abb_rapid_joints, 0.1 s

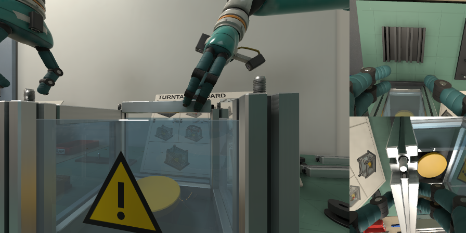R joints 130 90 -85 130 -64 63 94, 404 -135 200, 18 40 -90, -90 44 2, 23, tips 0 -23 145, 12 18 146, -12 17 146. L joints 131 69 -84 94 -65 98 26, 498 194 237, -1 0 -100, 88 -48 -1, 43, tips 0 31 145, 12 -30 146, -12 -30 146. Torso joints 418. Base. Head -17 0. Camera 187 -27 172, 96 -30 0, -30 -96 0
T_ROB_R: MoveAbsJ [130.5,89.7,-85.0,130.0,-64.4,63.0,93.9], vmax, fine, tool0;
T_ROB_R: g_MoveTo 23.2;
T_ROB_R: Set_thumb [0.0,-22.7,144.6];
T_ROB_R: Set_index [11.5,17.8,145.8];
T_ROB_R: Set_middle [-11.5,17.4,145.9];
T_ROB_L: MoveAbsJ [131.4,69.3,-83.9,93.7,-64.9,98.3,25.6], vmax, fine, tool0;
T_ROB_L: g_MoveTo 43.4;
T_ROB_L: Set_thumb [0.0,30.6,145.3];
T_ROB_L: Set_index [11.5,-29.9,146.1];
T_ROB_L: Set_middle [-11.5,-29.8,146.3];
Set_torso [417.7];
Set_base [0.0,0.0,0.0];
Set_head [-17.2,0.0];

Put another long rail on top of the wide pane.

T_ROB_R: MoveAbsJ [130.0,89.7,-85.2,130.4,-65.0,62.3,94.0], vmax, fine, tool0;
T_ROB_R: g_MoveTo 8.3;
T_ROB_R: Set_thumb [0.0,7.5,130.6];
T_ROB_R: Set_index [11.5,-5.0,136.7];
T_ROB_R: Set_middle [-11.5,-10.4,131.0];
T_ROB_L: g_MoveTo 43.6;
T_ROB_L: Set_thumb [0.0,31.3,145.1];
T_ROB_L: Set_index [11.5,-29.2,146.0];
T_ROB_L: Set_middle [-11.5,-29.1,146.2];
Set_base [0.0,0.1,0.0];
Set_head [-17.0,0.0];
